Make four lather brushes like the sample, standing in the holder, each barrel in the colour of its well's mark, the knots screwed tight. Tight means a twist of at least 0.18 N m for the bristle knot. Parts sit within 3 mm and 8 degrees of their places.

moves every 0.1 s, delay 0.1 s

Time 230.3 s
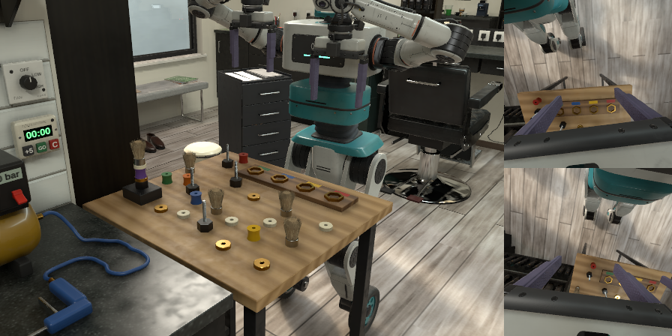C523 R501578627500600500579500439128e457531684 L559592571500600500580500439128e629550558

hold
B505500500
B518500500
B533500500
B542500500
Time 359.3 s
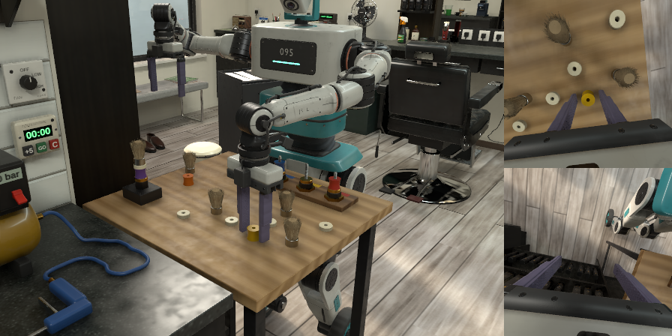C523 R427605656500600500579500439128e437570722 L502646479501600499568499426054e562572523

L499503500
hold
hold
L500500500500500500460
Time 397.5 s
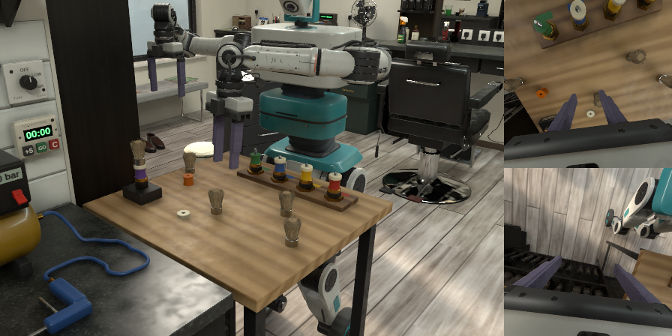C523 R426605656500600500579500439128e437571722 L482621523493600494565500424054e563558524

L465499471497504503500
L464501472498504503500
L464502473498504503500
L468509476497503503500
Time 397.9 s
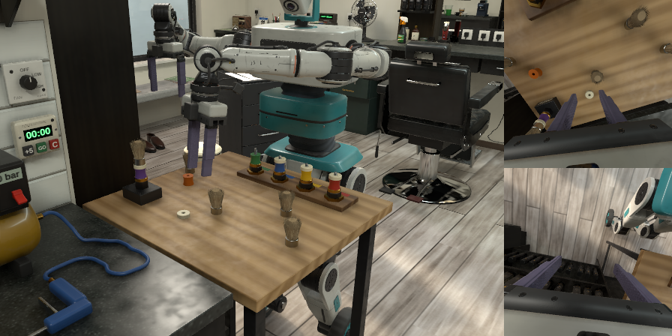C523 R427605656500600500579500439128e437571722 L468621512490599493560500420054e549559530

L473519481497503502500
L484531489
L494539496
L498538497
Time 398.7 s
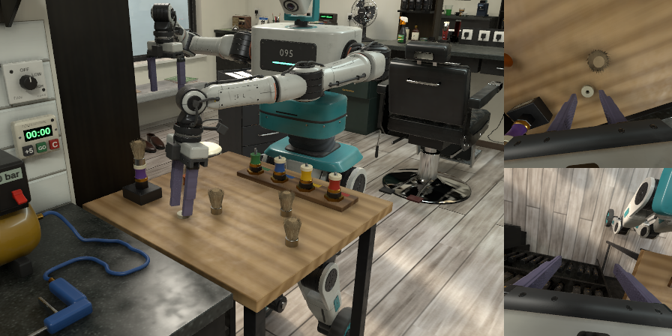C523 R426605656500600500579500439128e437571722 L457643504487599490557499418054e534572542

hold
hold
hold
L500502500
L501503500
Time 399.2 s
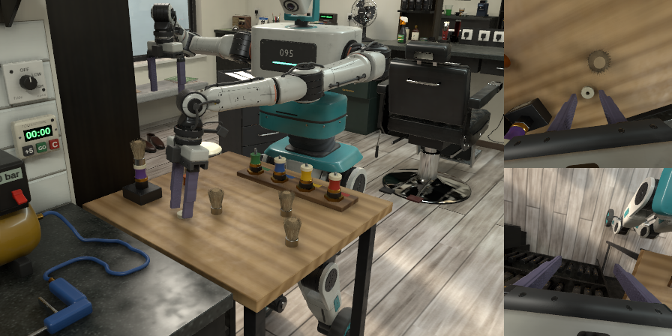C523 R426605656500600500579500439128e437571722 L457644504487599490557499418054e534573542

L501505500
L500505500
L500503501
hold
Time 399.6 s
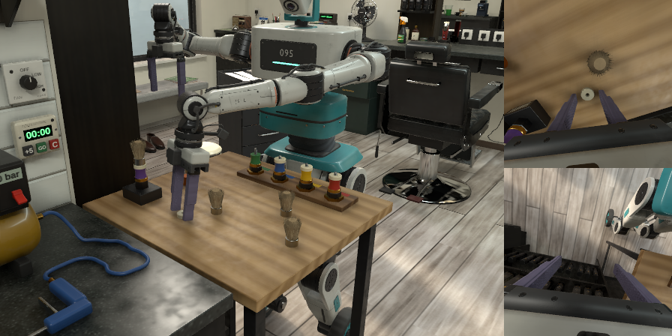C523 R427605656500600500579500439128e437571722 L457646504487599490557499418054e534574542

hold
L500500500500500500460
L500500500500500500460
L500500500500500500460
hold
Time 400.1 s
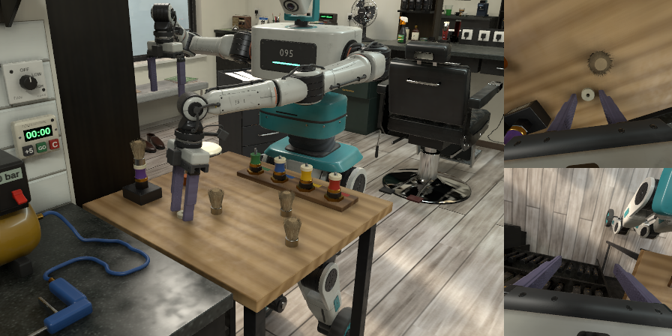C523 R426605656500600500579500439128e437571722 L457646504487599490557499418054e534574542

L500500500500500500460
L500500500500500500468
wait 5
L500495500
L500489500e502491498
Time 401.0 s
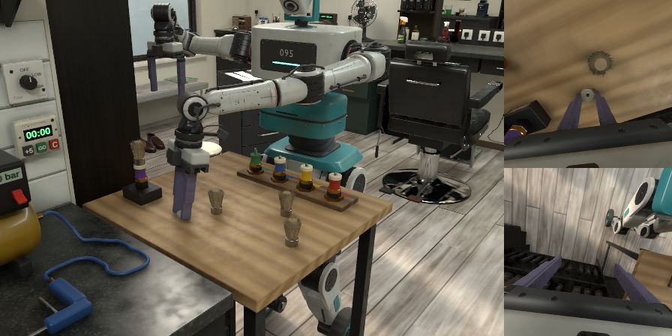C523 R426605656500600500579500439128e437571722 L457646504487599490557499418032e534574542

L500478499e503485497
Re500499500 L500468499
L500459501
L501455504
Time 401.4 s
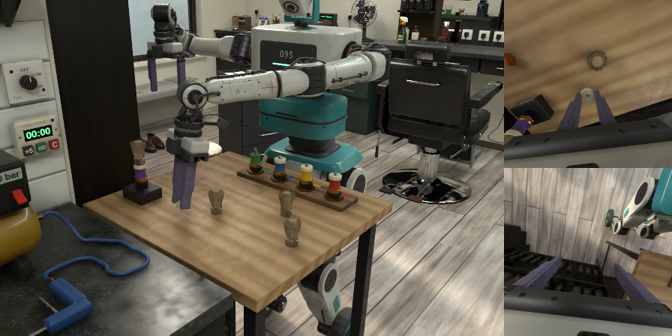C523 R426605656500600500579500439128e437571722 L457637504487599490557499418032e535568540

L507463512
L514472520
L521484528
L525494534
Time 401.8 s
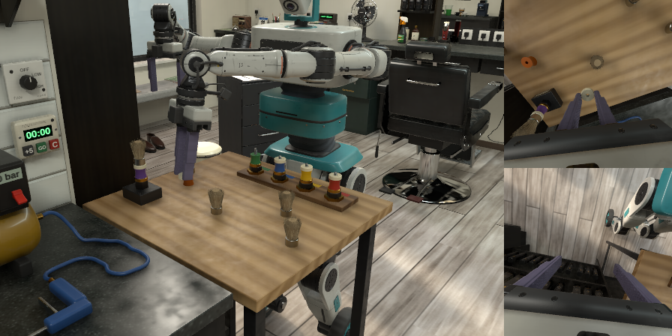C523 R426605656500600500579500439128e437571722 L460621509487599489557499418032e542559535

L526500538
L526502540
L526502540e523496490
L527500540e520494492
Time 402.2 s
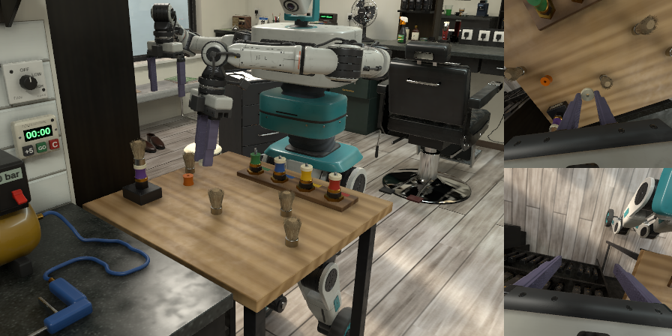C523 R427605656500600500579500439128e437571722 L471619524486598489557499418032e555557527

L528499540e518495493
L529499539e515496495
L528500539e513497496
L527501540e508497498
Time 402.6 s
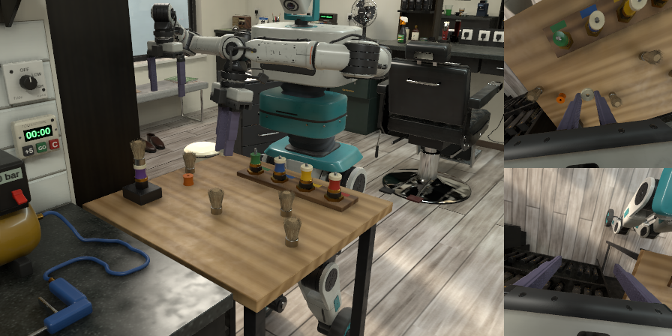C523 R427605656500600500579500439128e437571722 L484619542486598489557499418032e564554524

L527501541e505496499
L527501540e503496500
L525502536e501496500
L522504530
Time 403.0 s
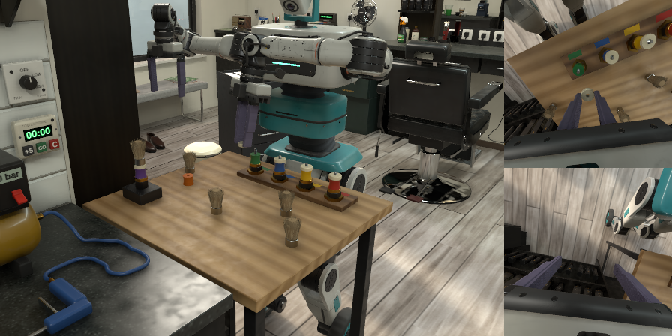C523 R427605656500600500579500439128e437571722 L496619559486599489557499418032e566552523

L514507520
L505511509
L501509503
L500504501
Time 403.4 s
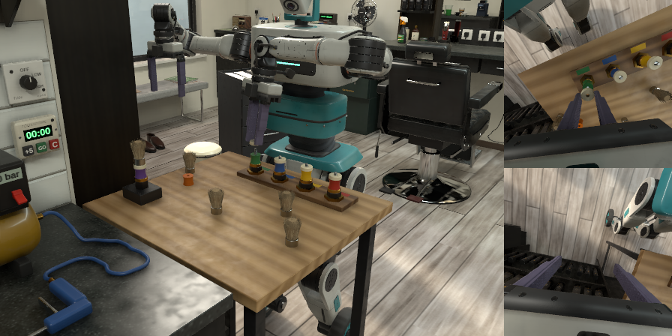C523 R427605656500600500579500439128e437571722 L502622568487599490557499418032e565553523

hold
hold
L500502498
L500504497
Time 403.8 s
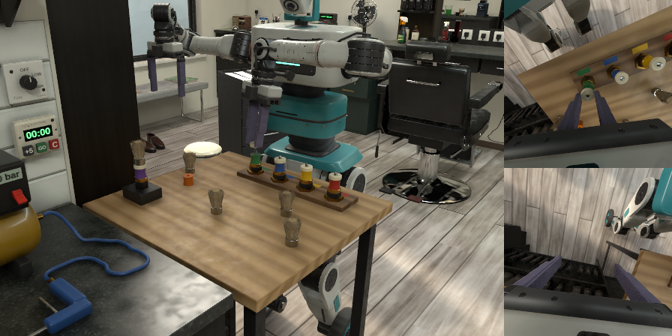C523 R426605656500600500579500439128e437571722 L502623568487599490557499418032e565553523

L500503498
L500501499
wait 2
L500502500
L500503499
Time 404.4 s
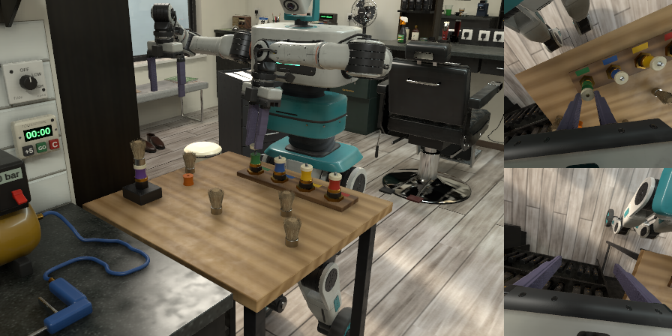C523 R426605656500600500579500439128e437571722 L502624567487599490557499418032e566554523

L500504499
L499505499
L499505500
L500503500
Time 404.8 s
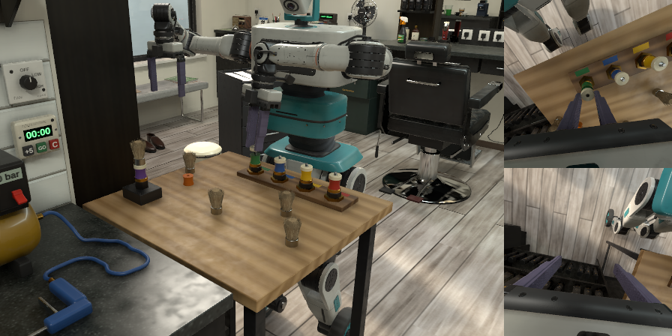C523 R427605656500600500579500439128e437571722 L502625567487599490557499418032e566555523

hold
hold
hold
L500502500
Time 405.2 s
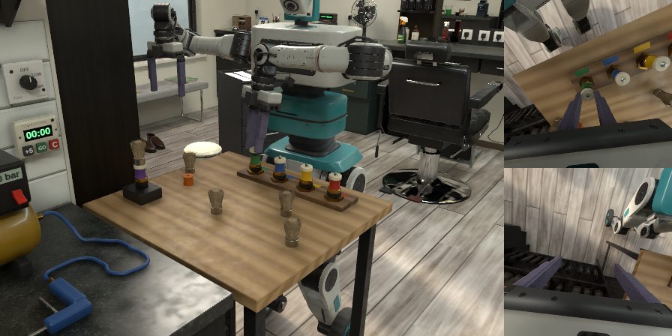C523 R427605656500600500579500439128e437571722 L502627567487599490557499418032e566556523

L500504501
L500506501
L500505500
L500503500
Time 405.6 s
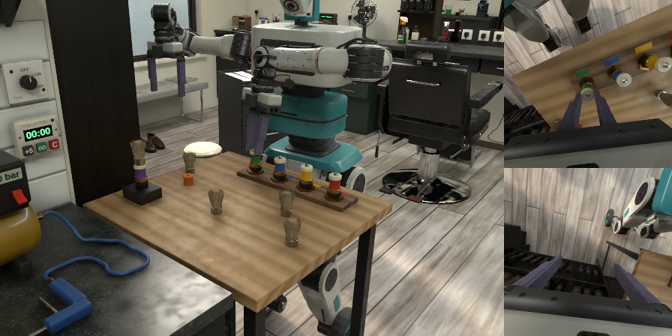C523 R426605656500600500579500439128e437571722 L502628567487599490557499418032e565556523

hold
hold
L500500500500500500522
hold
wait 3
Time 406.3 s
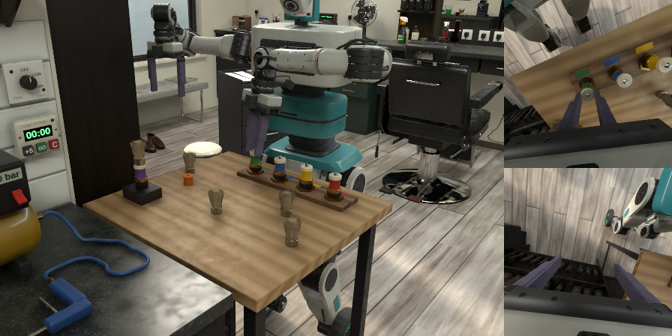C523 R427605656500600500579500439128e437571722 L502629567487599490557499418035e565557523

hold
hold
hold
L500496500
L500491500
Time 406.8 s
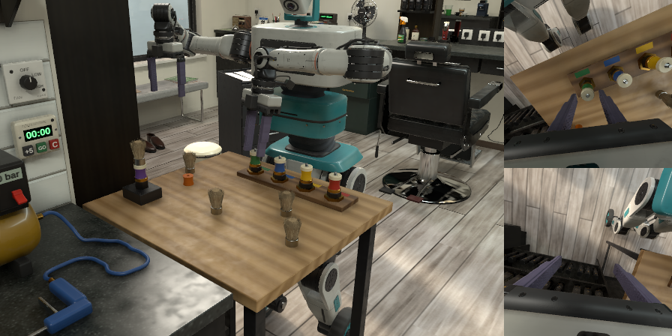C523 R426605656500600500579500439128e437571722 L502629567487599490557499418054e565557523

L496484500500497500500
L491480500501494500500
L486486501501490499500
L483494503501486499500
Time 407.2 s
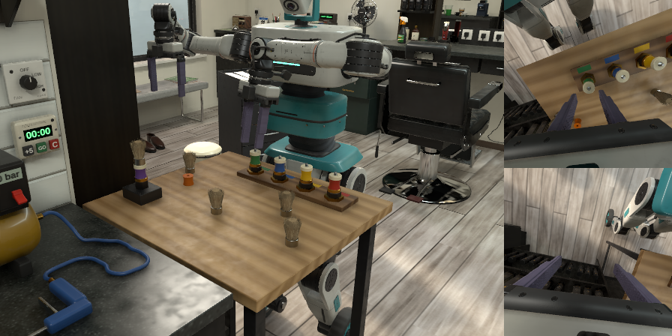C523 R427605656500600500579500439128e437571722 L499622567488599490562500422054e564554524

L483499503501484498500
L483500502501484499510
L482500503501485499500e482496510
L481500503502485499500e482496511
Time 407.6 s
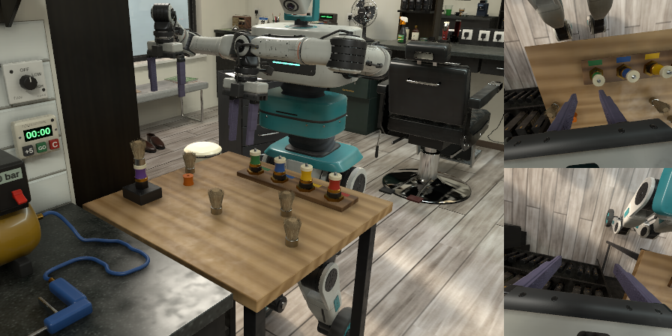C523 R426605656500600500579500439128e437571722 L492621569493599489579499439054e556553528

L480499503502485500500
L481500503501485500500
L482501503501485500500
L482501503502485500500
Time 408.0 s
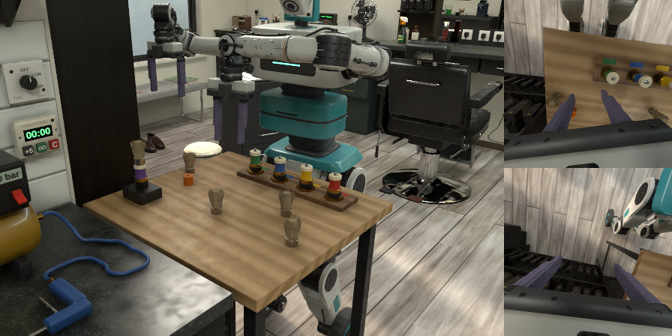C523 R427605656500600500579500439128e437571722 L483621570497599491591499459064e548552532

L481500503502485500500
L481499503502485500500
L482500503502485500500
L482500503502485500500
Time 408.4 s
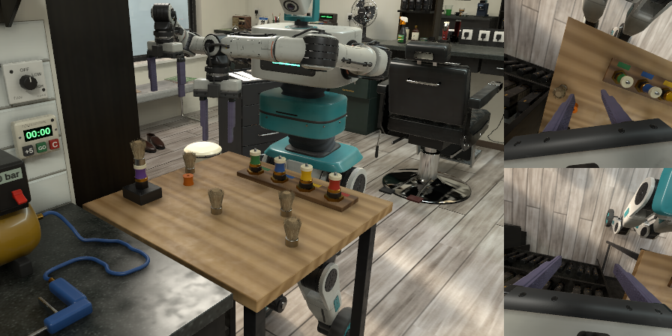C523 R426605656500600500579500439128e437571722 L475621572499600493598499481064e541553537

L481500503501484500500
L480500503501484500500
L481501504502485501500
L481501504502485501500
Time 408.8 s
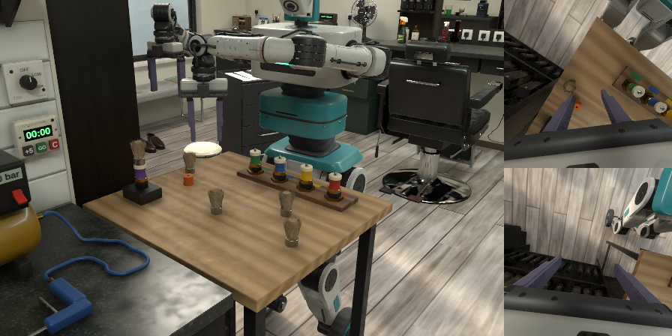C523 R426605656500600500579500439128e437571722 L468621573502600495600499503064e534554543

L480500504501485501500
L480501505501485501500
L480508504502485501500e489503514
L482517503502486501500
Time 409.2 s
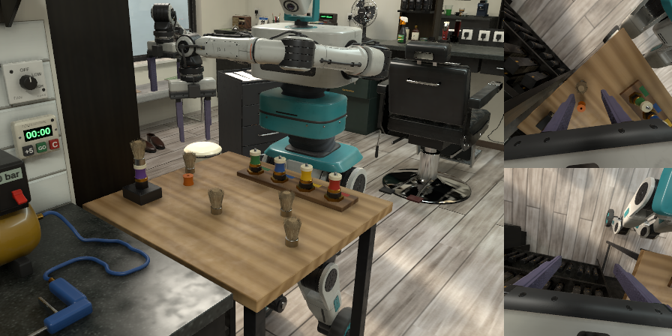C523 R426605656500600500579500439128e437571722 L458622575502600499596499529064e528555550

L489528502501492501500
L495537502500497501500
L497538501
L498533501
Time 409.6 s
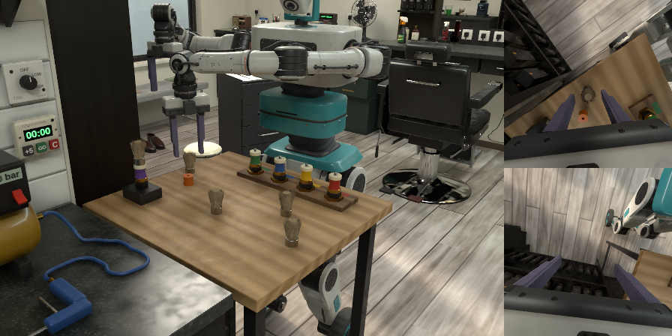C523 R426605656500600500579500439128e437571722 L454633576501600501592499539064e525562553

L500523501
L501514500
L500506500
hold
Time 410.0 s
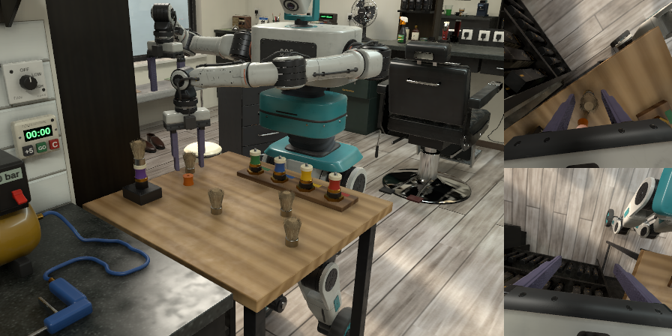C523 R427605656500600500579500439128e437571722 L454644576501600500592499539064e524568554

L500500500
hold
hold
L501502500
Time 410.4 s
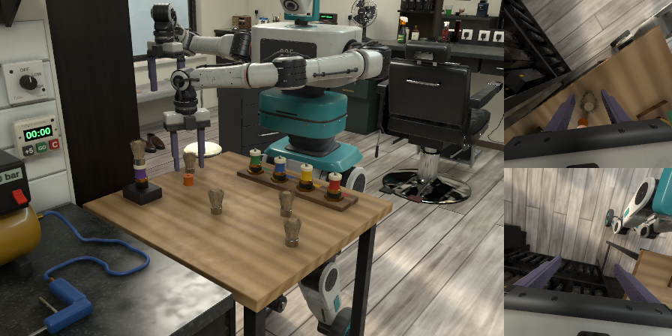C523 R427605656500600500579500439128e437571722 L454644576501600500592499539064e524568554

L502504500
L502505499
L501504499
L501502499
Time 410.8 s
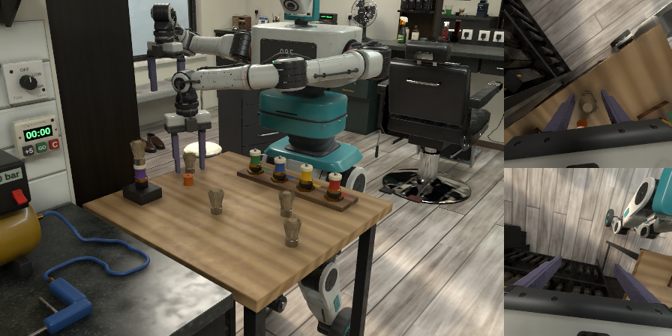C523 R427605656500600500579500439128e437571722 L455646576501600500592499539064e525569553

hold
hold
L500500500500500500492
hold
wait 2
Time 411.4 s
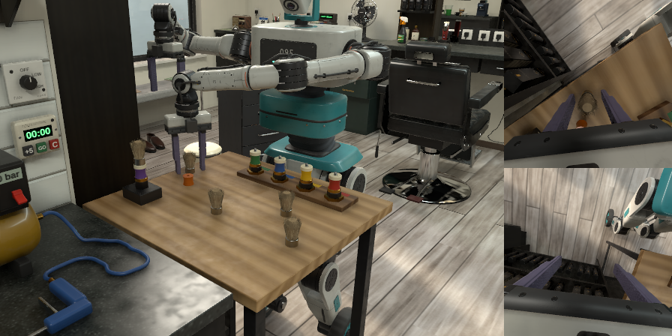C523 R426605656500600500579500439128e437571722 L455646576501600500592499539064e525569553

L500500500500500500492
hold
L500500500500500500492
hold
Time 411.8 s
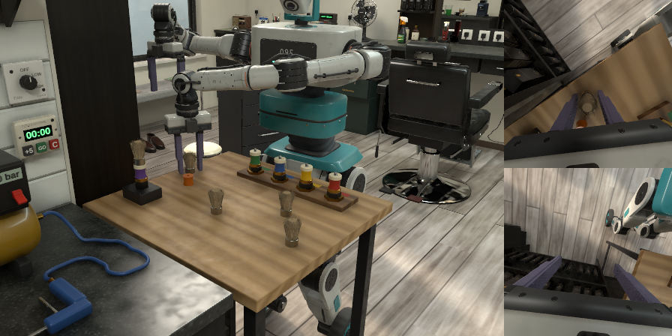C523 R426605656500600500579500439128e437571722 L455646576501600500592499539048e525569553

L500500500500500500492
hold
hold
hold
L500496500500500500492
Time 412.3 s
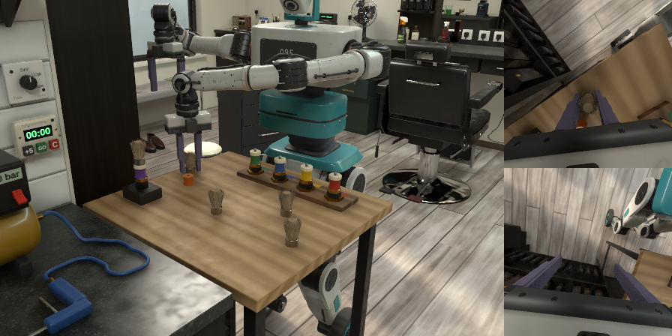C523 R427605656500600500579500439128e437571722 L455646576501600500592499539037e525569553

Re500500501 L501490500e501491499
L501479500
L501470500
L500463500
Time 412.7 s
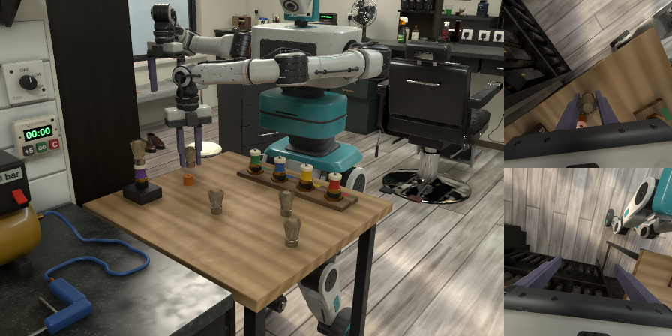C523 R426605656500600500579500439128e437570722 L455640576500600500592500539037e525566552

L500460500
L508461499
L518465497e514477487
L530479494
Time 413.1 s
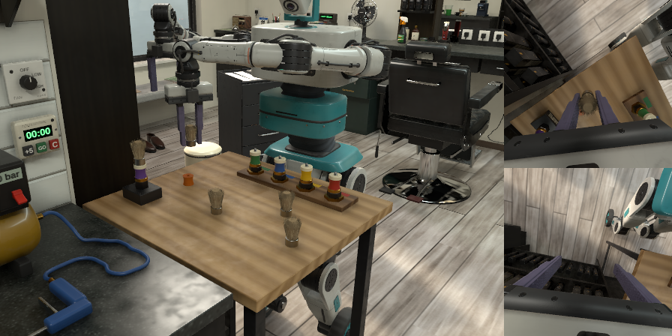C523 R426605656500600500579500439128e437570722 L457623576500600500592500539037e527557551

L539495492
L543502493
L544502495
L544501494
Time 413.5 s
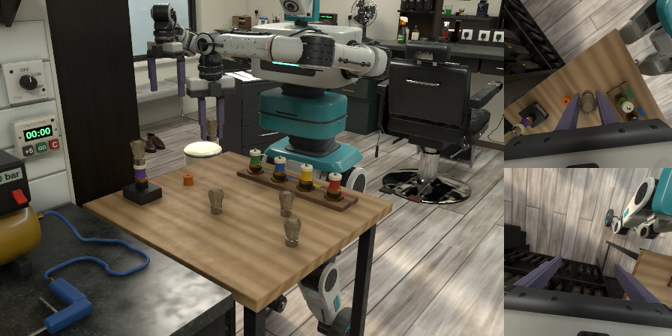C523 R426605655500600500579500439128e437571722 L474620573499600500592501539037e539553539

L544501493e533496478
L544501493e534495481
L542501494
L536503495
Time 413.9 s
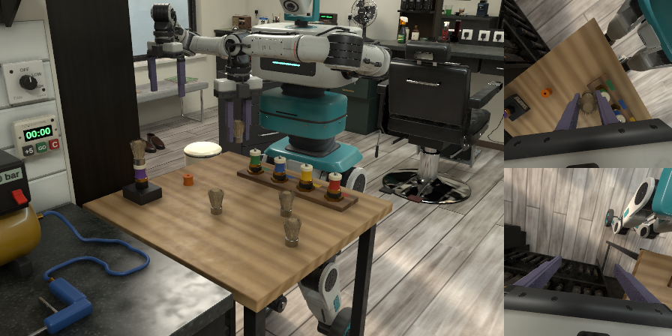C523 R427605656500600500579500439128e437571722 L493620570500600500592500539037e554551529

L528505496
L516508498
L506509500
hold
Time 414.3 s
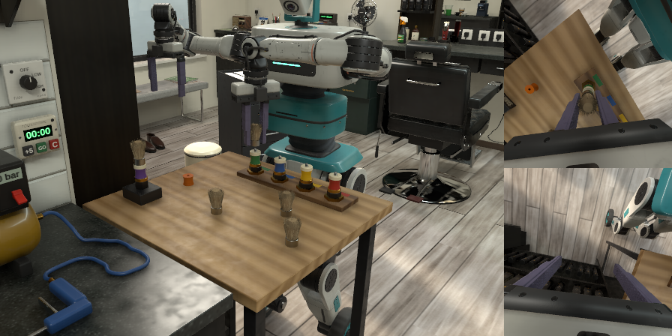C523 R427605656500600500579500439128e437571722 L503622568500600500592500539037e564552524

hold
L500500500
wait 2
L499501500
L499502500
L500504500
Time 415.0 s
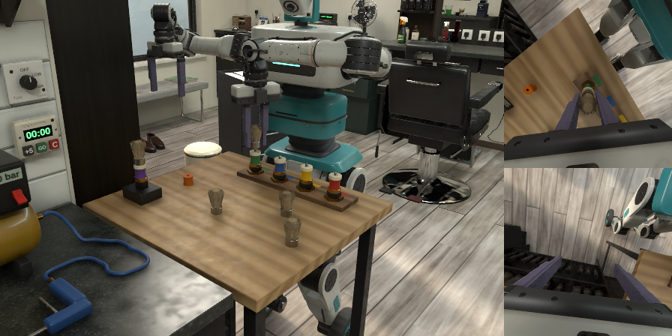C523 R427605656500600500579500439128e437571722 L503623568501600500592499539037e564553524

L500504500
L500503500
L500503500
hold
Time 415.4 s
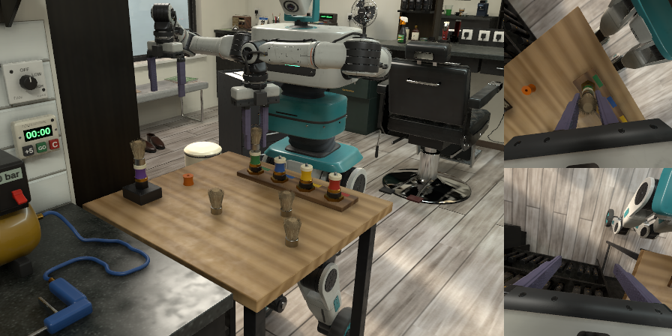C523 R427605656500600500579500439128e437571722 L503625568501600500592499539037e563554524

hold
L500501500
L500502501
L500503501
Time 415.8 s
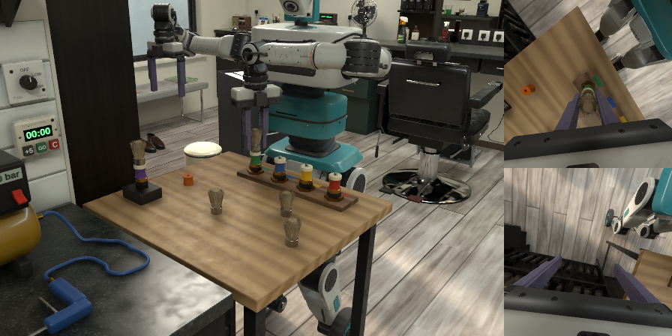C523 R427605656500600500579500439128e437571722 L504625568501600500592499539037e563554524

hold
hold
L500504500500512500500
L500504501500526500500
L500504501500538500500
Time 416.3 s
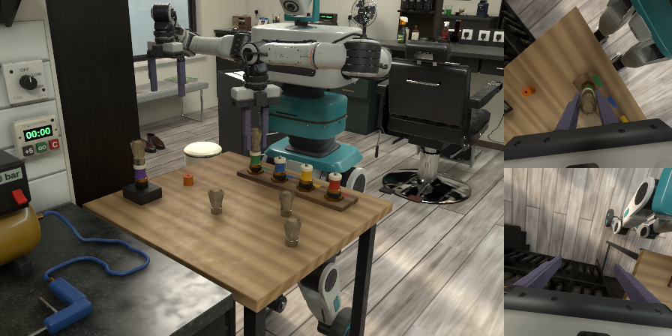C523 R427605656500600500579500439128e437571722 L503625569501600500595499532037e563554524

L500504501500546500500e499504499
L500504500500550500500
L500504500500552500500
L500504500500552500500
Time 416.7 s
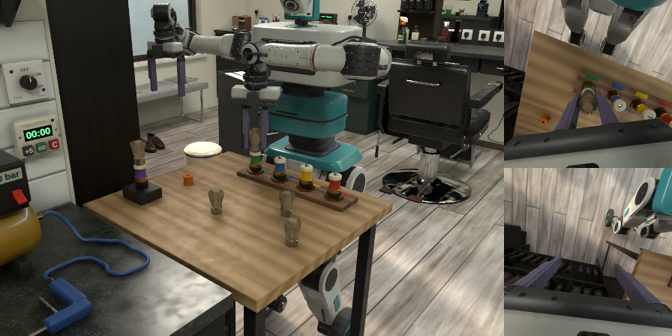C523 R427605656500600500579500439128e437570722 L503625569500600500598500478037e563556524

L500504500500551500500
L500504501500551500500
L500504501500552500500e499504500
L500504501500552500500e500503500
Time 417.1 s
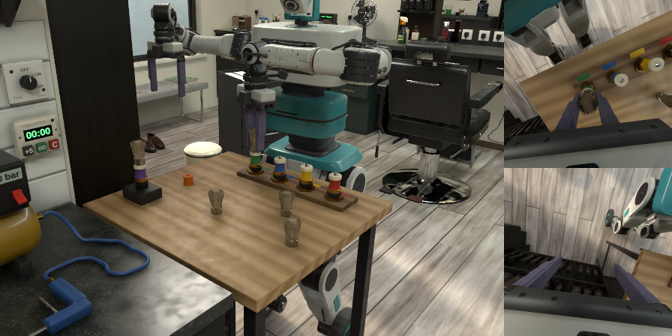C523 R427605656500600500579500439128e438570722 L503625568500600499546499411037e563559523

L500504501500552500500e500504500
L500504500500552500500e500506499
Re500499500 L500504500500552500500e500506499
L501504500500551500500e500505500
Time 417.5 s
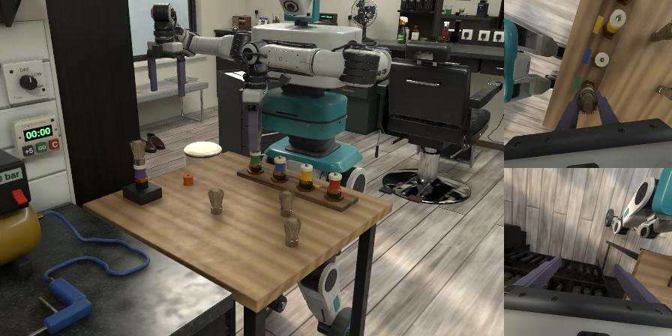C523 R426605656500600500579500439128e437570722 L503625568499600499470499405037e563560523

L501504500500550499500
L501504500500542499500
L500504500500531500500
L500504499500518500500
